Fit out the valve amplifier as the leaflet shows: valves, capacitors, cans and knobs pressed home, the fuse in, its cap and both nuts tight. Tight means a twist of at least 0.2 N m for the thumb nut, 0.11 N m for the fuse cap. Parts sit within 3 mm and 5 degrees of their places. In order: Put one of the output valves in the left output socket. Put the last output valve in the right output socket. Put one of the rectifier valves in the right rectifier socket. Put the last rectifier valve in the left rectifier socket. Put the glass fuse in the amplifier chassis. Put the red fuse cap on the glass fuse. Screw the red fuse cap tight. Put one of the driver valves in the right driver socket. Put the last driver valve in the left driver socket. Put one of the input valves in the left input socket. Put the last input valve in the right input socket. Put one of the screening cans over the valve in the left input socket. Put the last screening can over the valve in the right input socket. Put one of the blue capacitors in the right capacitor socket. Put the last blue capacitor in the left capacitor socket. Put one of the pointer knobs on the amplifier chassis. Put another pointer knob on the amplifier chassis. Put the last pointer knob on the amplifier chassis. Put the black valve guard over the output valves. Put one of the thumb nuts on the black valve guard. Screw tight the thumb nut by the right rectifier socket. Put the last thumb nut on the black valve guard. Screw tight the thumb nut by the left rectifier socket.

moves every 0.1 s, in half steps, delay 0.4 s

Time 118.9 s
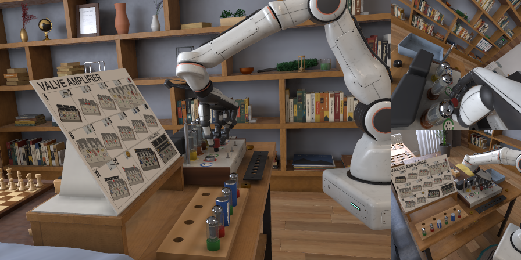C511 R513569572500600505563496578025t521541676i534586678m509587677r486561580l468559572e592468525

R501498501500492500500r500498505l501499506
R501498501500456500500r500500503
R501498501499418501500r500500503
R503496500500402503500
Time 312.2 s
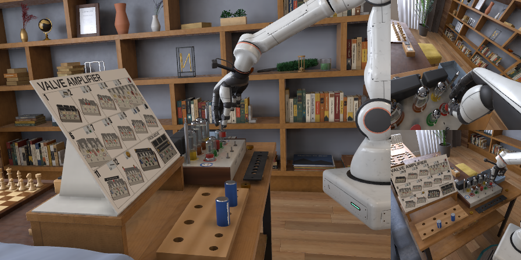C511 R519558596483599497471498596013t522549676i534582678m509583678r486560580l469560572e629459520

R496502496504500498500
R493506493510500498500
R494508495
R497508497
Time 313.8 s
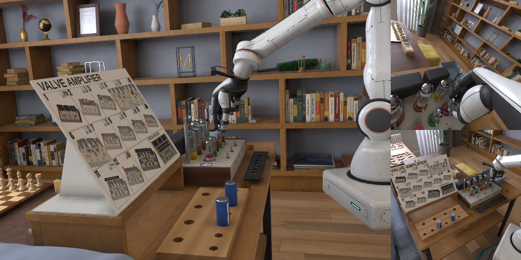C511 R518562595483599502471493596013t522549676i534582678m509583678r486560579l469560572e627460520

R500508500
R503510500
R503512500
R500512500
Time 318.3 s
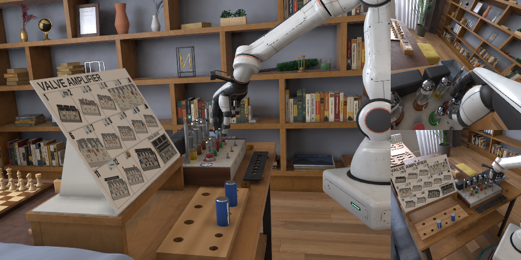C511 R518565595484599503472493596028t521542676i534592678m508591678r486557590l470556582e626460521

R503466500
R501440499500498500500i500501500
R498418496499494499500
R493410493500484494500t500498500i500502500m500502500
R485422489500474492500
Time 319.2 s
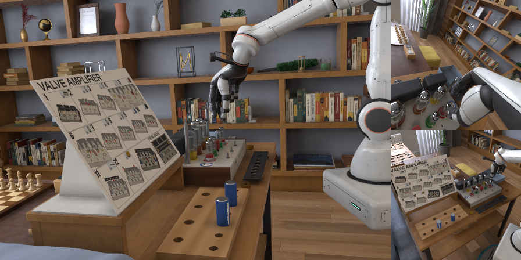C511 R517548594485599502466493594029t521542676i534592678m508592678r486557593l470555584e631460518

R461472478501464496500t500499500i500502500
R454478477501464499500i500501500
R448488474500464500500t500499500i500501500m500501500
R445496471499466501500
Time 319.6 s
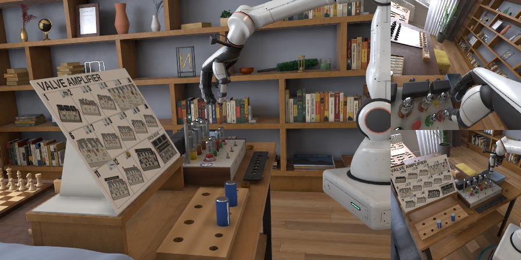C511 R512536590492600500443495582034t521539676i534594678m508594678r486557593l470555584e631460518

R444500473499466501500t500498500i500501500m500502500
R442500472499464501500
R442502472497464503500i500501500
R442502472497466503500
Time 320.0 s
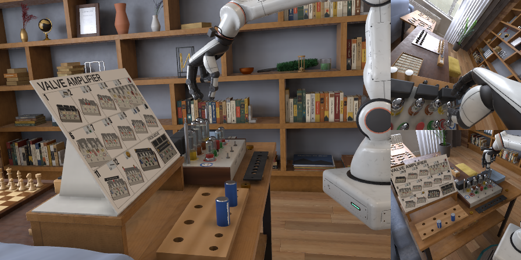C511 R502531584496600500423497563037t521538676i534596678m509595678r486557593l470555584e626460521

R442502472497466503500t500499500i500501500
R444504473499464501500
R444504473500464503500i500501500m500501500
R443504470497466503500
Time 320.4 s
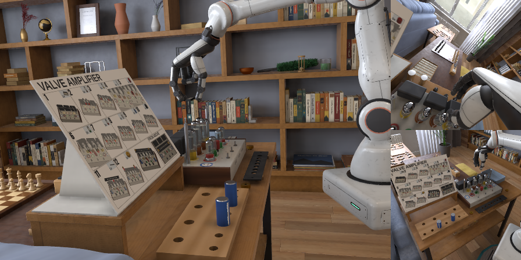C511 R490531577497600498408498540040t521536676i534597678m509597678r486557593l470555584e617460525

R443502470497466503500t500499500i500501500m500501500
R441504470497466503500
R442510469497466503500t501498500i500501500m500501500
R442518469499464501500
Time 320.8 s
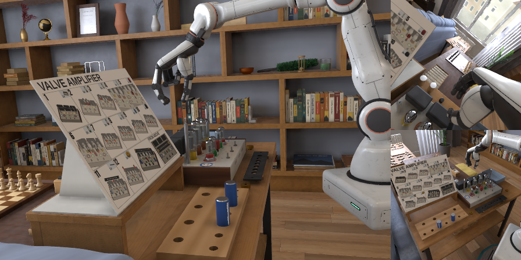C511 R477532570497600498401498513041t521535676i534598678m509598678r486557593l470555584e606463530

R445532471499466501500
R449554473499470501500
R459574476499476501500
R472590480497484503500
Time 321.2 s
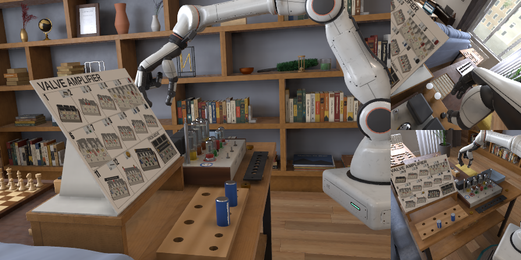C511 R464533563498600496401497486043t521534676i534599678m509599678r486557593l470555584e593469535

R484592485497490503500
R492586490499494501500
R497570494
R501550499
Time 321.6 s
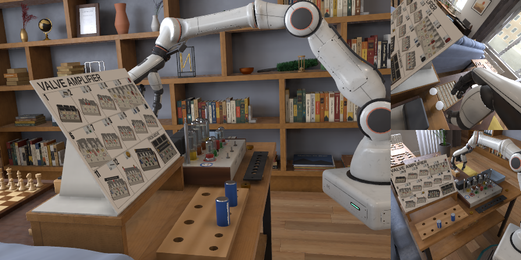C511 R453544557499600496407498463045t522533676i534599678m509599678r486557593l470555584e580477539

R503528500
hold
hold
hold
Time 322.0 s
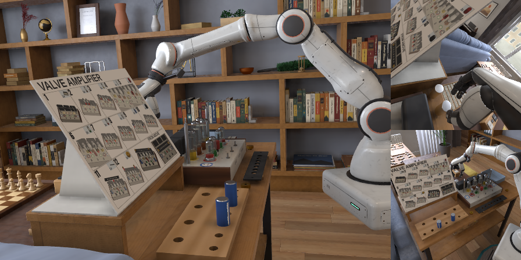C511 R451563554499600495409497458045t522533676i534599678m509599678r486557593l470555584e575481540

hold
hold
hold
R503498500
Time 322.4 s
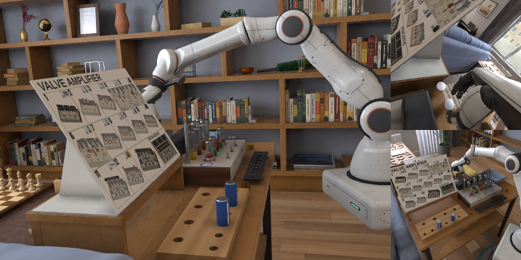C511 R451566554498600495409497458045t522533676i534599678m509599678r486557593l470555584e575481540

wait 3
R500504497
R497510497
R497520497
R499526499
R500528500
R501526501
R503520500
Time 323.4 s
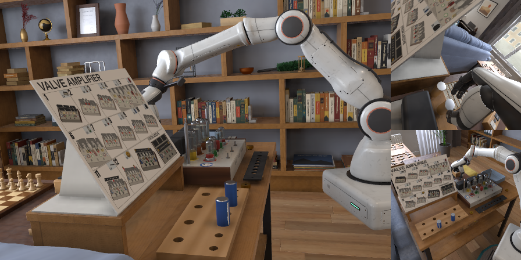C511 R451567554498600495409497458045t522533676i534599678m509599678r486557593l470555584e574482540

R503512500
R501504499
hold
hold
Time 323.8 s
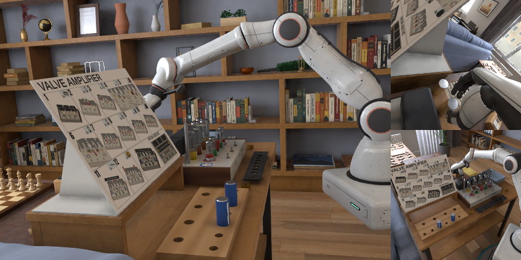C511 R450574554499600495409497458045t522533676i534599678m509599678r486557593l470555584e573483541

hold
Rt500504500i500494500m500495500
hold
Rt500504500i500494500m500495500
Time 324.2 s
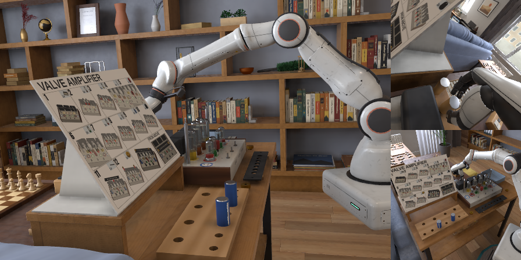C511 R450576554498600495409497458045t522533676i534599678m509599678r486557593l470555584e572484541

Rt500503500i500494500m500495500
Rt500503500i500494500m500495500
Rt499499500i500497500m500495500
Ri500500499m500495500
Rt500499500m500495500
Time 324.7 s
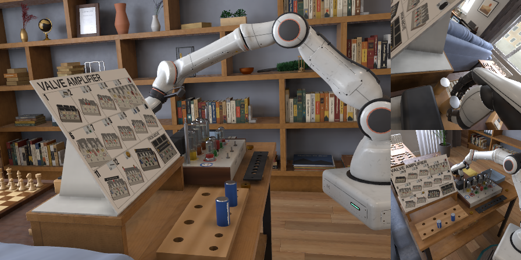C511 R450576554498600495409497458035t522537676i534592678m509594678r486557593l470555584e572484541

Rt501507499i499496499m500498499
Rt502519496i498490498m500494497r500501497l501501497
Rt502529492i498486496m500490494r500500496l501501496
R503496500i498486496m500489495r500500496
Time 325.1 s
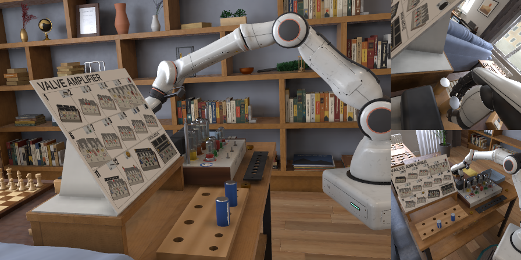C511 R450576554498600495409497458032t521536677i534590678m509588678r486557593l470555584e572484541

R503492500t501520495i498489497m500492496r500500496l501501496
R501488499r500500496
R500484500r500501496l500501497
R500474500500498500500r500501496l500500497
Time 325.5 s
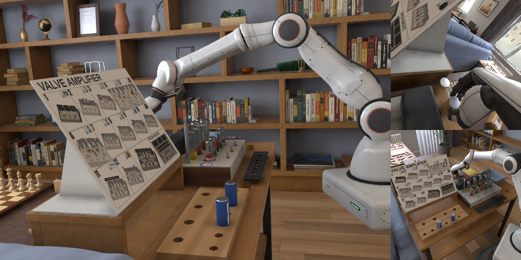C511 R450576554498600495409497458028t522539676i534588678m509587677r486557590l470556581e572484541

R501460501
R500440500500498500500r499501496l500501497
R501422499500498500500
R500408500500496500500t502522494i498488496m499491496r499501497l500501498
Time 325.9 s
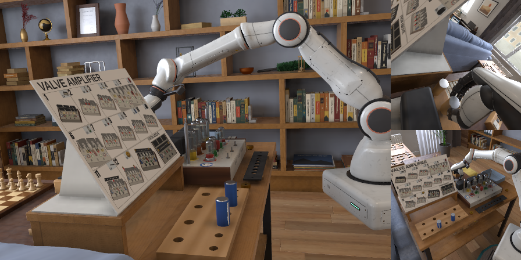C511 R450573554498600495409497458028t522539676i534588678m509587677r486558585l470558577e573483540

R501404501t501520495i498489497m499492497r500502498l500501498
R501406501499496499500t502523493i498487496m499490496
R503406500t502526493i498486496m500489496r500502499
R515412495501494499500t502529491i498484495m500488495
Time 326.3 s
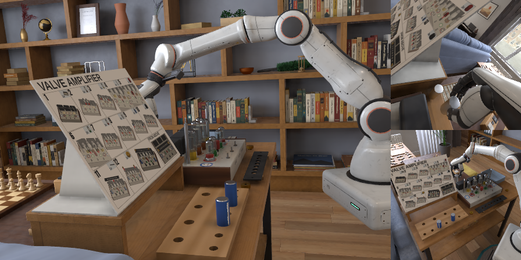C511 R450562554498600495410496457028t522539676i534588678m509587677r486558581l470558574e574482540

R538424491501490499500
R560444484500486500500
R578468482500484500500
R587488479499482499500
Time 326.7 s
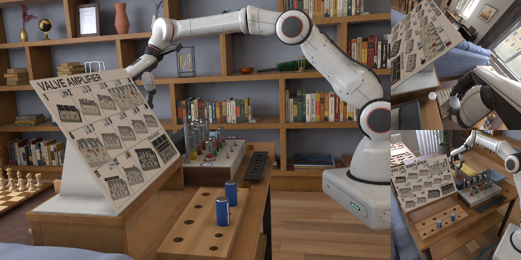C511 R450539554498600495411496454027t521539676i534588678m509587677r486560579l469559572e575481540

R591496480499482499500
R591498480500482497500
R592496476498482496500
R592496476498482496500
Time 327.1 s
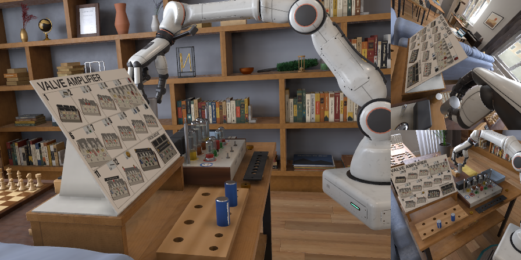C511 R462529551498600496416496446027t521539676i535588678m509587677r486561579l469559572e584474538

R594496480500482497500
R594504480498482496500
R588516480498482496500
R567534486498486496500t504528492
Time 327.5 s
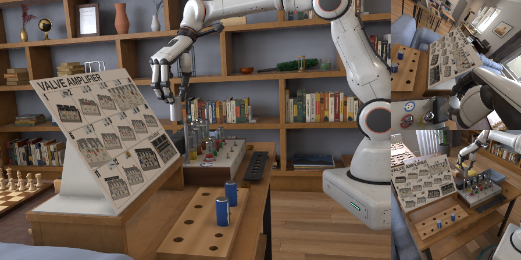C511 R482528546498600495424496435027t521539676i535588678m509587677r486561579l469559572e599466533

R535552491
R513560498
R504548498500498497500t503525493i497485495m500489496
R503528500t503526492
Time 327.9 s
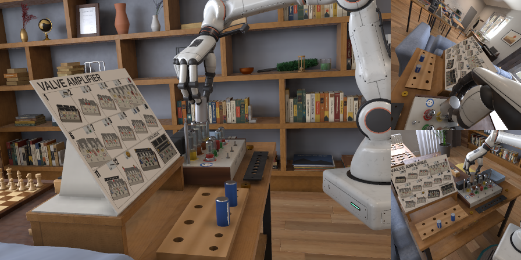C511 R502529542499600495433496426027t521539676i535588678m509587677r486561579l469559572e614461527

Rt503528491i496484494m499488495
Rt502525493i497485495m499489496
Rt502519495i498488496m500492497r499501499
Ri498488496m500493497
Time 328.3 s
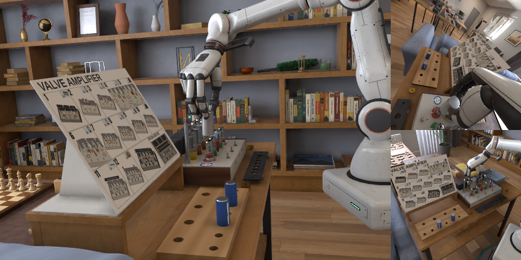C511 R507541541500600495436496423027t522539676i535588678m509587678r486561579l469559572e615461527

R500502500499500499500
R500506500494500497500
R500512500493500499500
R501518501
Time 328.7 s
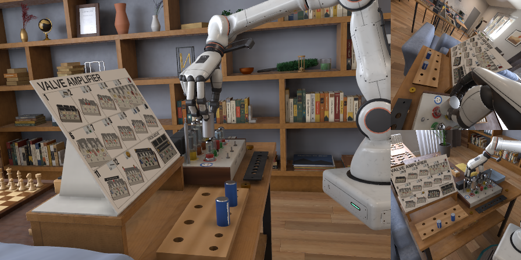C511 R507542541500600495436496423027t522539676i534588678m509587678r486561579l469559572e615461527

R501524501
R501532499
R501538499
R503540500
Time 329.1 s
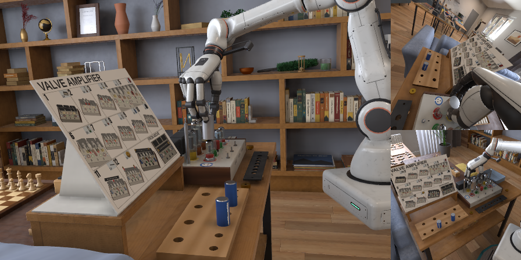C511 R507543541501600492436494424027t522539676i534588678m508587678r485561579l469559572e613461528

R503534500
R503526500
R501518499t502522494i498486496m500491497
R500512500t501519495i498488496m500493497
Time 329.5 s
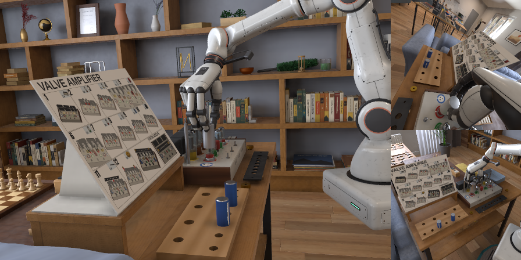C511 R507552541502600491436494424027t522539676i534588678m508587678r485561579l469559572e612462529

hold
hold
hold
R503502500
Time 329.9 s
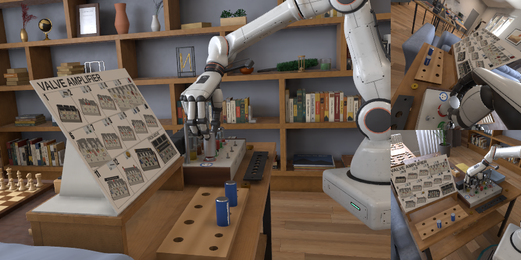C511 R507557541501600491436494424027t522539676i534588678m509587678r485561579l469559572e610462529

hold
R500504500
R500504500
R501506499
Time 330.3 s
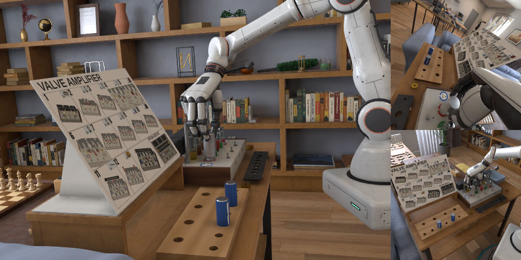C511 R507558541501600491436494424027t521539676i534588678m509587678r485561579l469559572e610462529

R503506500
R503506500
R500504500
R500504500
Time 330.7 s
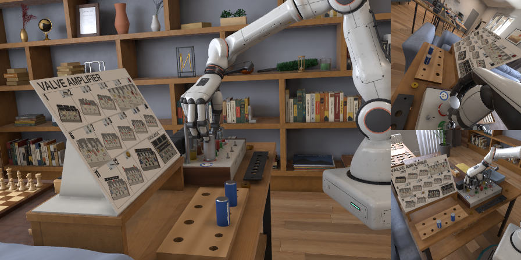C511 R506559541501600491436494424027t521539676i534588678m509587678r485561579l469559572e609462530

R500504500
R503502500
R503502500t502521494i497487495m500492497
Rt503524493i497485495m500490496
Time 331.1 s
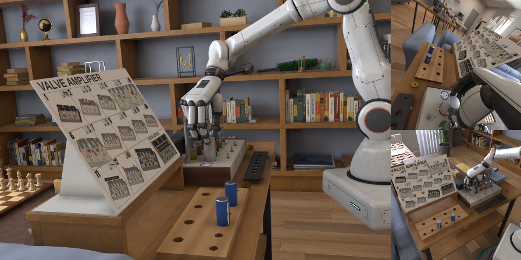C511 R507561541501600491436494424027t521539676i534588678m509587678r485561579l469559572e609462530

Rt503526492i497483494m500489495
Rt503528491m499488495
R501504499t503528492
R501506499
R501510501
R501512501
R501514501
R501518501
